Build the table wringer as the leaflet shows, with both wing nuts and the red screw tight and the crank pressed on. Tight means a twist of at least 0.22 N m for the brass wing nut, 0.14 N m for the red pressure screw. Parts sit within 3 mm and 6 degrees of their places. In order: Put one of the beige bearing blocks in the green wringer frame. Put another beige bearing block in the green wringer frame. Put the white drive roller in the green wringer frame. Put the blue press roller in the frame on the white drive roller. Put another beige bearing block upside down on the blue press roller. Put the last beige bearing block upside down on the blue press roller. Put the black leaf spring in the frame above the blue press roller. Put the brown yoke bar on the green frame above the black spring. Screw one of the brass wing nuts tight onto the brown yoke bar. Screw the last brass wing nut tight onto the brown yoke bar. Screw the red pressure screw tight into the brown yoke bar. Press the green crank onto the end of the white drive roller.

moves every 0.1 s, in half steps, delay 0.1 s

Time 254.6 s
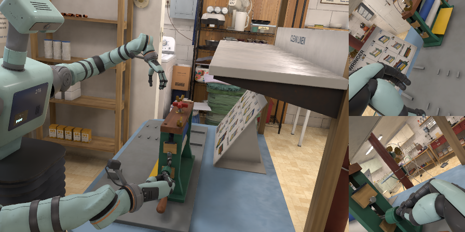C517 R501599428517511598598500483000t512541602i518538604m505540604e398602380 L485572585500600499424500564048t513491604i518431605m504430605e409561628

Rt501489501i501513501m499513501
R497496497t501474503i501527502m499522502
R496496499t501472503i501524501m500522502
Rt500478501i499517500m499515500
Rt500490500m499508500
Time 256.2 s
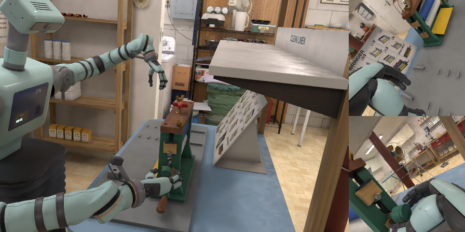C517 R502598432517511598598500483043t513512605i518566605m504567606e399602381 L485572585500600499424500565048t513491604i518431605m504430605e409561628

Rt500505500i500495500m500494500
hold
Rt500505500i500495500m500494500
Rt500505500i500495500m500494500
Rt500505500i500495500m500494500
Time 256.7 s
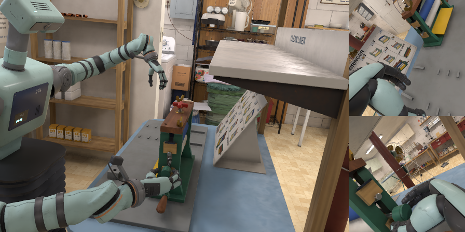C517 R502598432517511598598500483033t513516605i518562605m504561606e399602381 L485572585500600499424500565048t513491604i518431605m504430605e409561628

Rt500505500i500495500m500494500
Rt500505500i500495500m500494500
Rt500505500i500497500m500499500
Rt500503500i500501500m500500499
Rt501510497i500493498m500495498
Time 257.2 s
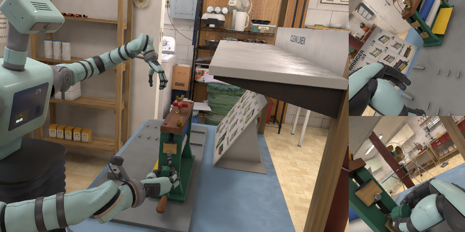C517 R502598432517511598598501482022t513522605i518556606m504555606e399602381 L485572585500600499424500565048t513491604i518431605m504430605e409561628

Rt502519493i499486495m500491496
Rt503526489i499481493m500488495
Rt502522492i499484495m500490496
Rt501518494i499487496m501491497
R497498497t501516494i499488496m501492497
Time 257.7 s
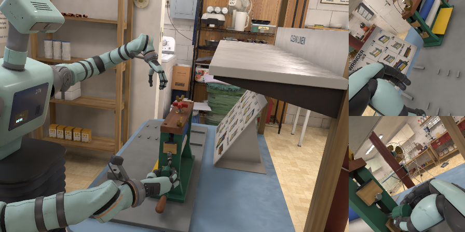C517 R502598433517511598598500482018t513524604i518555605m503554605e399602381 L485572585500600499424500565048t513491604i518431605m504430605e409561628

R497498495
R498498493t501518494i499487496
R496498492t502521492i499486495m500491496
R497498491t502524491i499484494m501490496
Rt502525490i500483494m501490496
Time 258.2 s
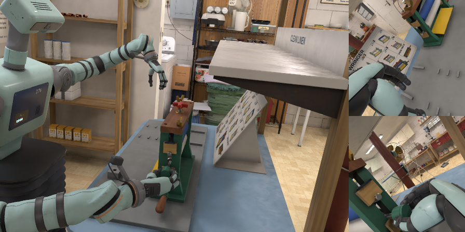C517 R502598432517511598598500483018t513524604i517555605m503554605e399602381 L485572585500600499424501565048t513491604i518431605m504430605e409561628

hold
hold
hold
R497496497
R498496499t501519493i498488496m500493497
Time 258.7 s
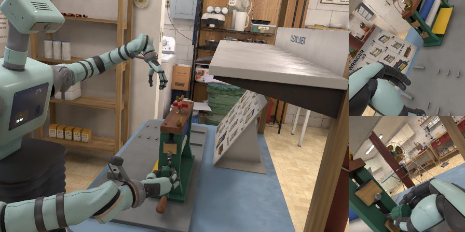C517 R502598432517511598598500483017t513524604i520554605m504553605e399603381 L485572585500600499424501565048t513491604i518431605m504430605e409561628

Rt500507498i499496499m500497499
Rt500499500i500501500m500501500
Rt500499500
Rt500499500i500502500m500502500
Rt500498500i500502500m500502500
Rt500495500i500506500m500507500
Ri499505500
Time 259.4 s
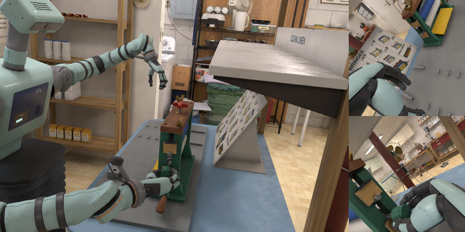C517 R502598432517511598598500482023t513521604i519557605m503556606e399602381 L485572585500600499424500565048t513491604i518431605m504430605e409561628

Rt500497500i499503500m500504500
Ri499501500
Rt500498500i499502500m500502500
Rt500493500i499508500m500507499
Rt500491500i499509500m500509499
Ri500507500m500507500
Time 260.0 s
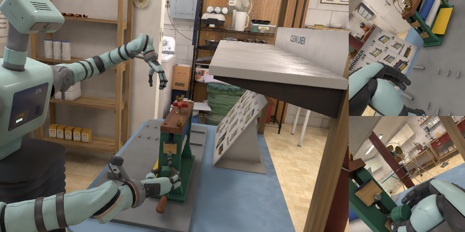C517 R502598432517511598598500483037t513515604i518564605m503564605e400602381 L485572585500600499424500565048t513491604i518431605m504430605e409561628

hold
hold
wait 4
R497496497
R492492479
R486488460
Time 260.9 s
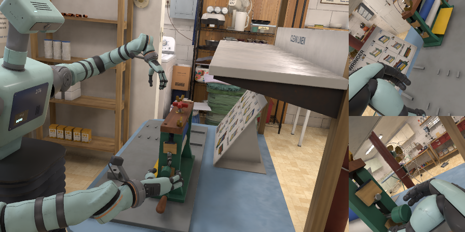C517 R502598432517511598598500483050t513508604i518571605m503571605e399602381 L485572585500600499424500565048t513491604i518431605m504430605e409561628

R476478457
R467464464
R454450475
R440436483
R436430484e450450461
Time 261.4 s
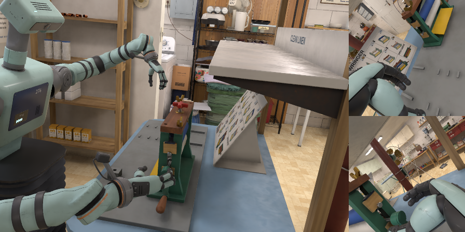C517 R494591422518511598598501482051t513508604i518571605m503571605e392598374 L485572585500600499424500565048t513491604i518431605m504430605e409561628

R436430484
R444440486
R455452490e470486490
R475472494e488500498
Re499506502
